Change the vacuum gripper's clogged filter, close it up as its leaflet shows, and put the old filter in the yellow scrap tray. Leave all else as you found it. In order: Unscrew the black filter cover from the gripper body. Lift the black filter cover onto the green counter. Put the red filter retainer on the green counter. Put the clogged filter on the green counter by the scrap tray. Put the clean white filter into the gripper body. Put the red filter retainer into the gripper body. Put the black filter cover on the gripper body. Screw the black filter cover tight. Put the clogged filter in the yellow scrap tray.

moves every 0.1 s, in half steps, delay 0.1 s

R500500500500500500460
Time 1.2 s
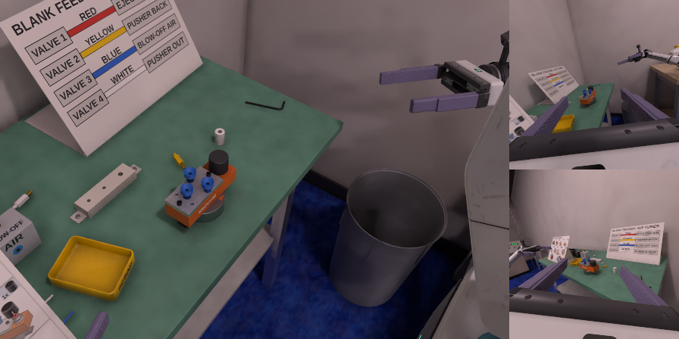C548 R577635425402507483485530594128e662654368 L482640308524507597597504476128e497672185

R492512507500500500460
R483528515498500500460
R468548524496500499500
R454568531493500496463
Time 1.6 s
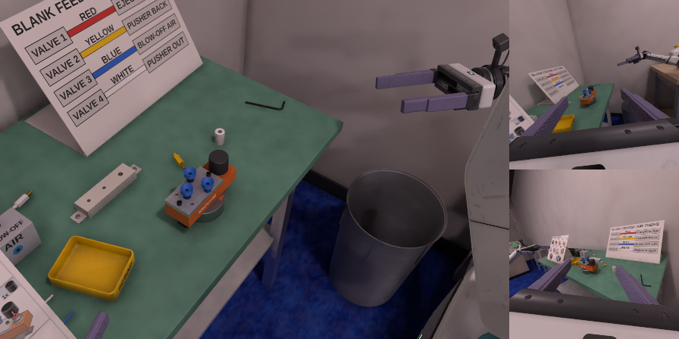C548 R574640428402507482485531594098e661654369 L482640308524507597597504476128e497672185

R444578533489498496500
R436580529485498493500
R431576526478500489500
R424572521472500486500
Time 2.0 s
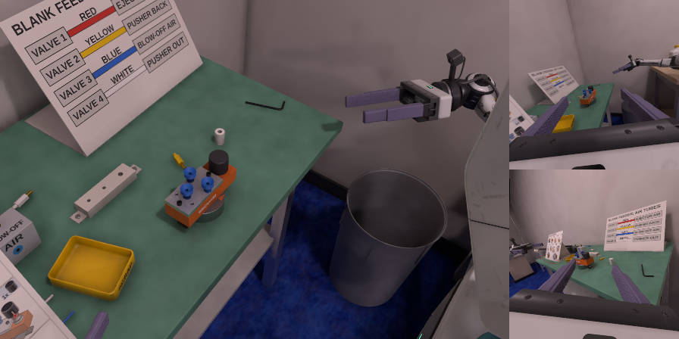C548 R561657434403509479485541590082e655653377 L482640308524507597597504476128e497672185

R417564513465500480500
R411556506458500475500
R409542495452502467500
R407528486443506459500
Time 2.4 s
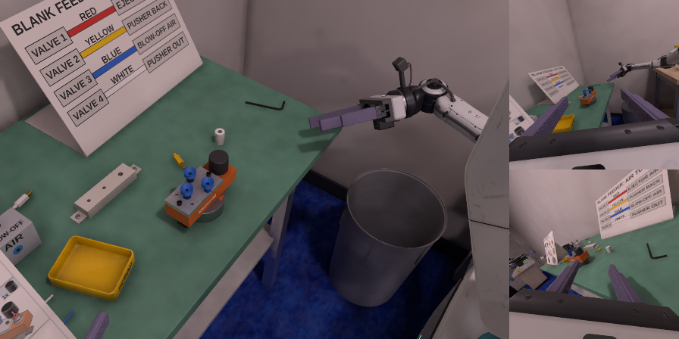C548 R543670436405517474492566574072e644650387 L482640308524507597597504476128e497672185

R413516477440510455500
R422504473443514453500
R434494472447518452500
R443488469452522449500
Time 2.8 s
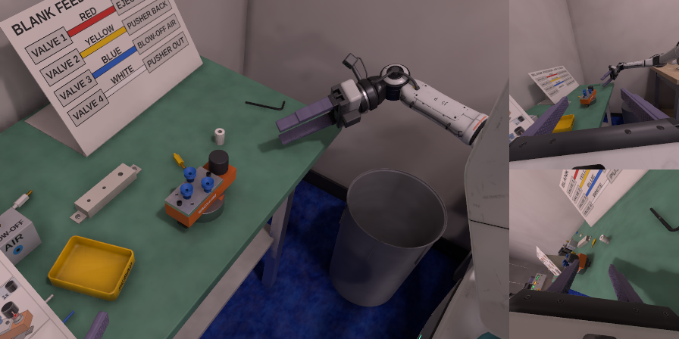C548 R523672430413539469528590534072e632645395 L482640308524507597597504476128e497672185

R451486471456526450500
R457484472459528450500
R461484473464530449500
R465482474468534450500
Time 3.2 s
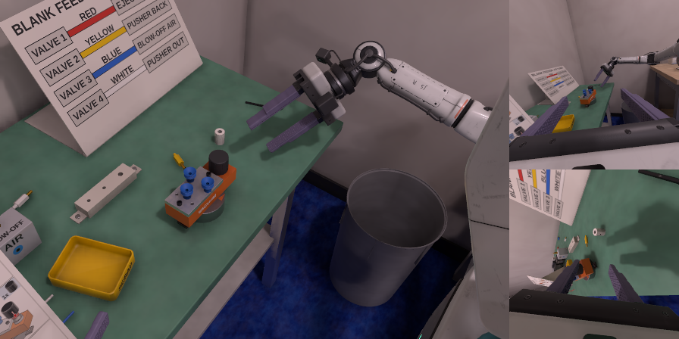C548 R514670425425558469561579502072e625641399 L482640308524507597597504476128e497672185

R469482473472538451500
R471482473476540452500
R471482475479542453500
R472482476481544453500
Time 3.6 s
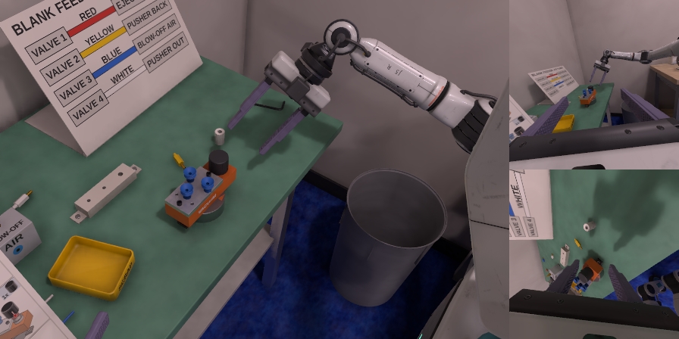C548 R506665418445580476582545464072e608634403 L482640308524507597597504476128e497672185

R474482476485546456500
R477482475491546457500
R477484475495546458500
R477482475499548459500
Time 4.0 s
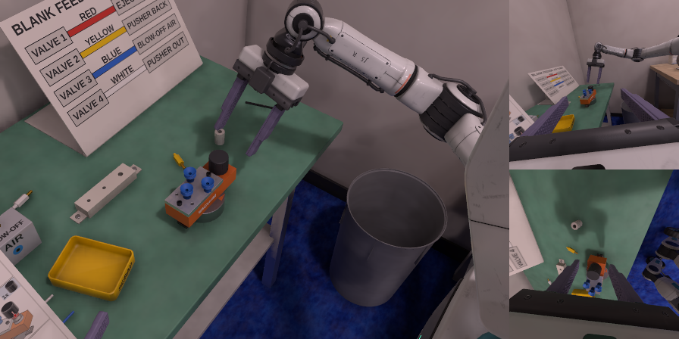C548 R501661413467593484573515433072e590626403 L482640308524507597597504476128e497672185

R477482473502550460500
R476482470506550460500
R476490470509546465500e420454464
R481500473510538471500e436460466
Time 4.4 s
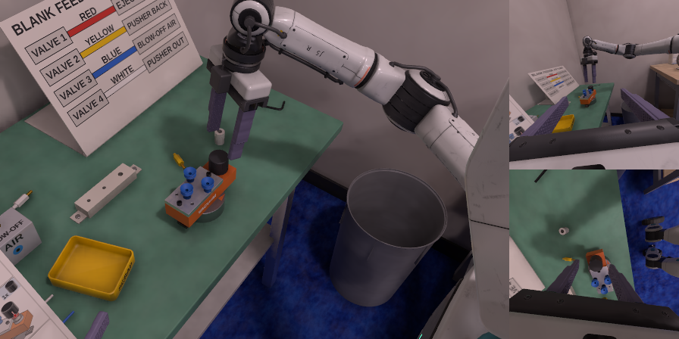C548 R496658406492600496546500411072e571616396 L482640308524507597597504476128e497672185

R489504483508526481500e458474475
R493502492504512493500
hold
hold
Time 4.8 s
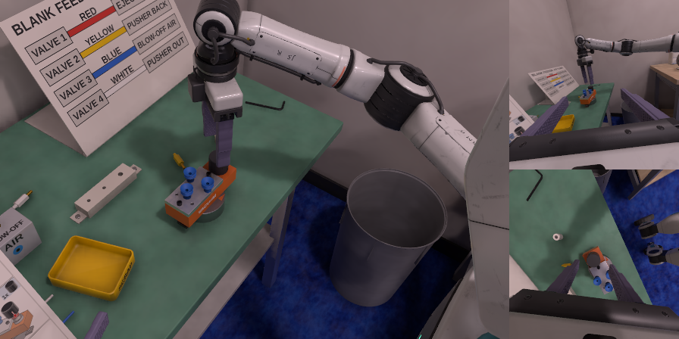C548 R494658404500600500534500406072e565613393 L482640308524507597597504476128e497672185

hold
R503518503500500500482
R505534505500502500500
R505538507
R503534505500502502500
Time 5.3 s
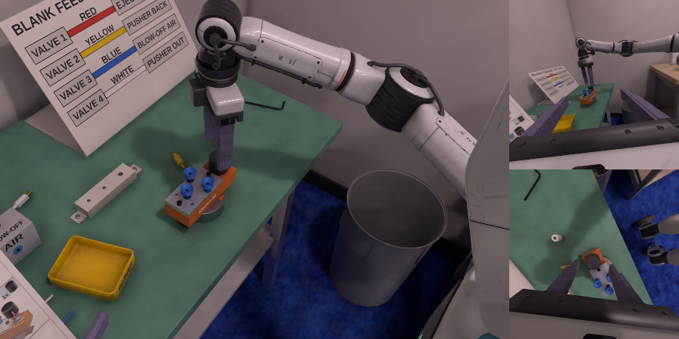C548 R495663405500600500534500406071e567616394 L482640308524507597597504476128e497672185

R502526502
R502520502
R500512500
R500508500
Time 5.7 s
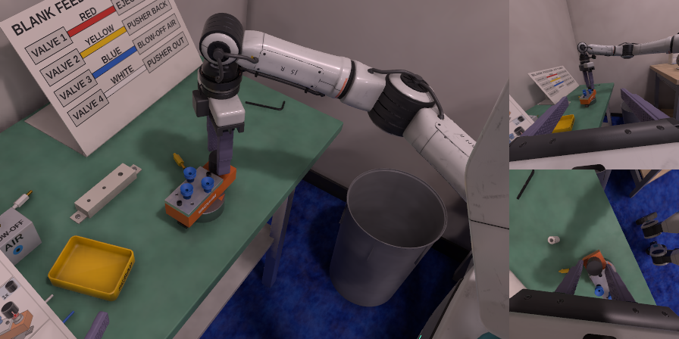C548 R495668406500600500533500406054e568618395 L482640308524507597597504476128e497672185

hold
hold
R498500498500500500477
hold
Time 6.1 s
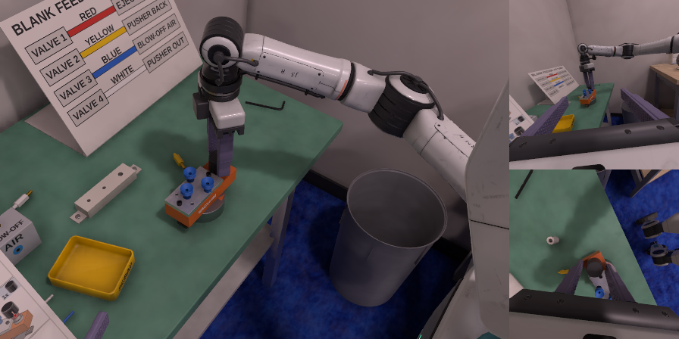C548 R496669406500600500533500406054e568619395 L482640308524507597597504476128e497672185

R500500500
hold
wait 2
R500500500500498500500
R500500500500484500490
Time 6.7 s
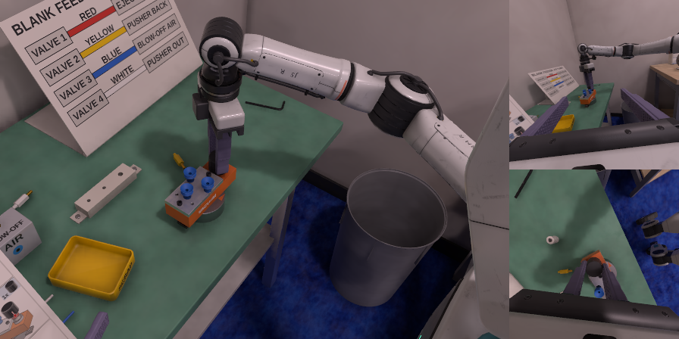C548 R495669405500600500533500406037e568619395 L482640308524507597597504476128e497672185

R500500500500468500500
R502500500500448500500
R502500500500430500500
R502500500500410500500
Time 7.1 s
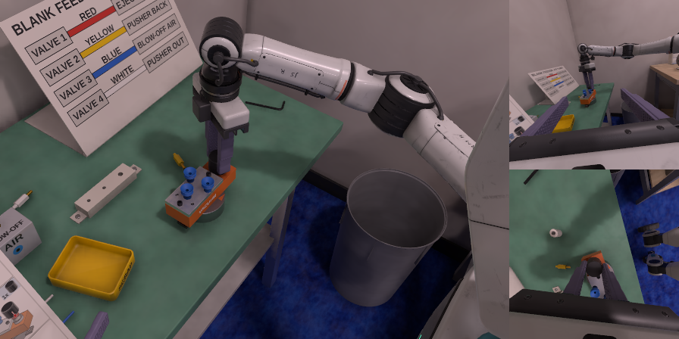C548 R495669405499600500559500419037e568618395 L482640308524507597597504476128e497672185

R500500500500396500500
R500500500500392500500
R500500500500390500500
R500500502502390500500
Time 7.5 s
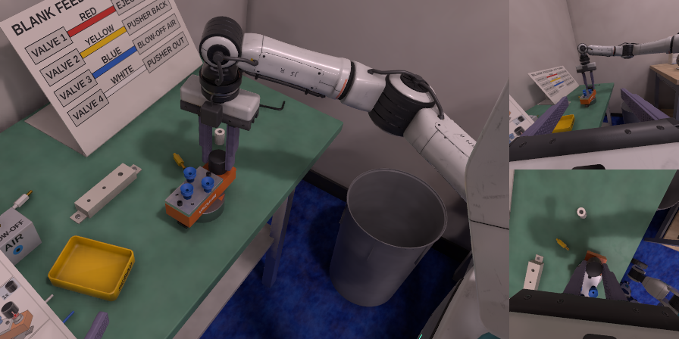C548 R495669405500600499596500474037e568618395 L482640308524507597597504476128e497672185

R500500502502390500500
R500500502500390500500
R500500502502390500500
R500500502502390500500
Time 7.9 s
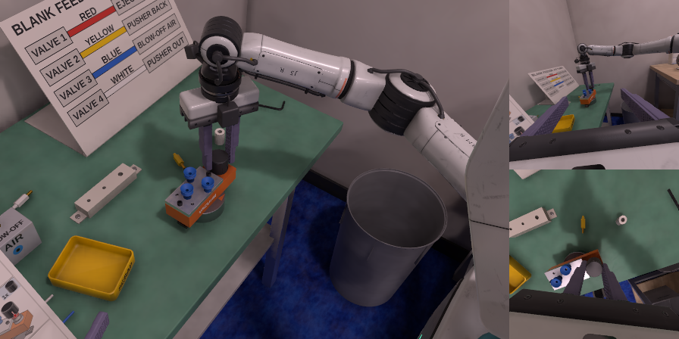C548 R495669405500600499584500554037e568617395 L482640308524507597597504476128e497672185

R500500502500392500500
R500500500500392502500
R500500500500390502500
R500500500500390500500
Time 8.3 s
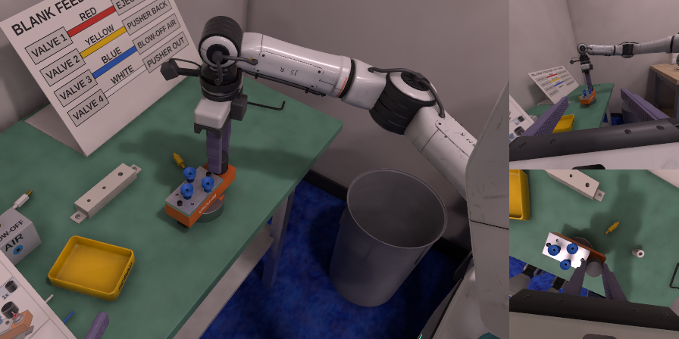C548 R496669405500600500506500600037e568617395 L482640308524507597597504476128e497672185

R500500500500390500500
R500500500500390502500
R500500500500390500500
R500500500500390500500
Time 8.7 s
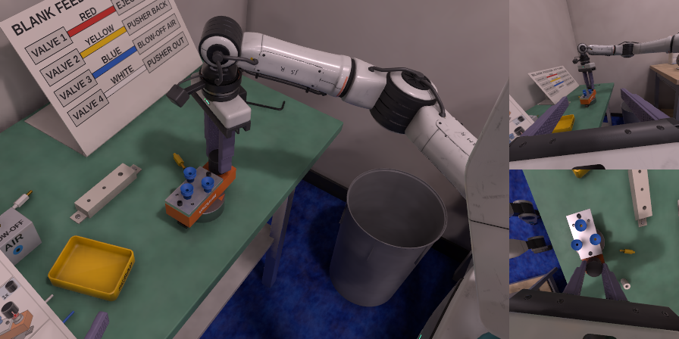C548 R495669405500600500438500578037e569616395 L482640308524507597597504476128e497672185

R500500500500390500500
R500500500500390500500
R500500500500390500500
R500500500500390500500
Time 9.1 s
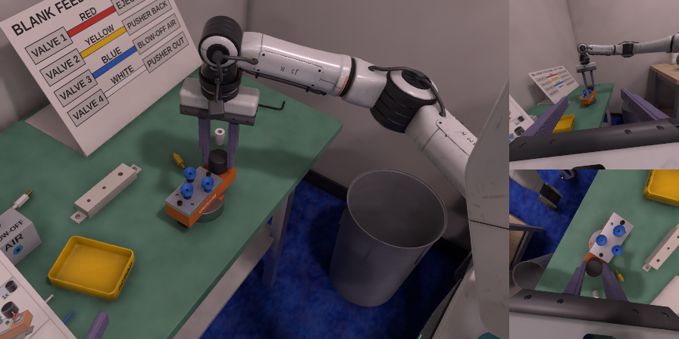C548 R495669405500600500400500506037e568616395 L482640308524507597597504476128e497672185

R500500500500390500500
R500500500500390500500
R500500500500398502510
R500500500500438500500
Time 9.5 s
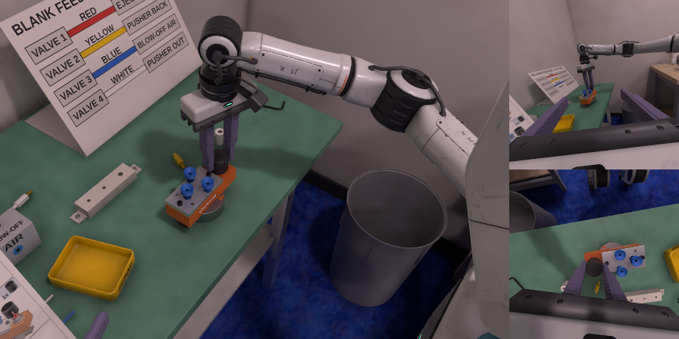C548 R495669405500600500436500423037e569616395 L482640308524507597597504476128e497672185

R500500500500478500500
hold
hold
hold
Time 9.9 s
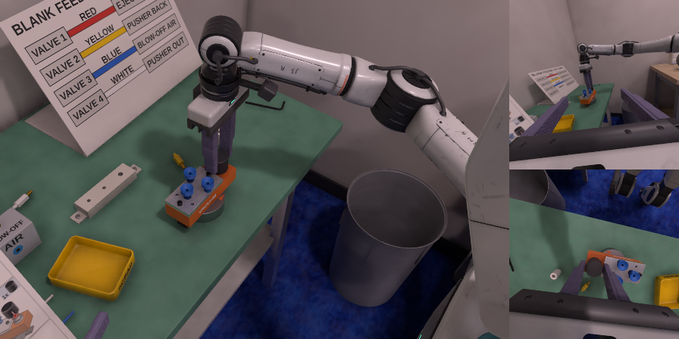C548 R495669405500600500451500413047e568616395 L482640308524507597597504476128e497672185

hold
hold
R500500500500546500500
R500500500500594500500
R500500500500610500500
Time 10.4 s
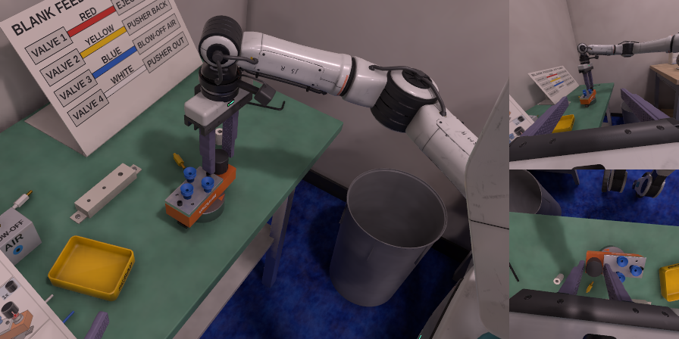C548 R495669405500600500432500427047e568616395 L482640308524507597597504476128e497672185

R500500500500610500500
R500500500500608500500
R500500500500608500500
R500500500500610500500
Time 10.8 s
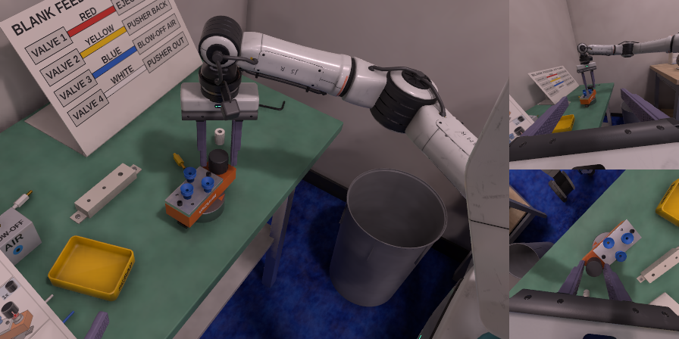C548 R495669406500600500400500502047e568616395 L482640308524507597597504476128e497672185

R500500500500610500500
R500500500500610502500
R500500500500610502500
R500500500500610500500
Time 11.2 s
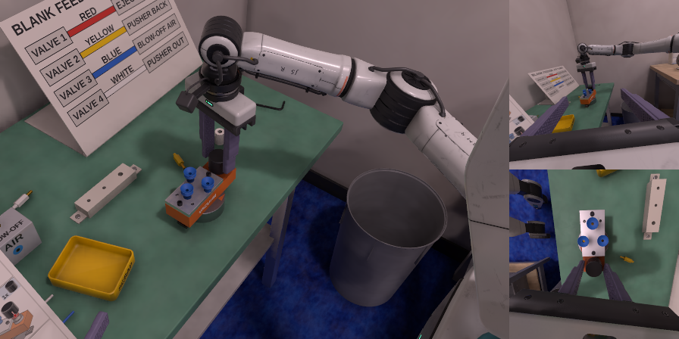C548 R495669406500600500443500582047e569617395 L482640308524507597597504476128e497672185

R500500500498608500500
R500500500500608500500
R500500500500610500500
R500500500500610500500
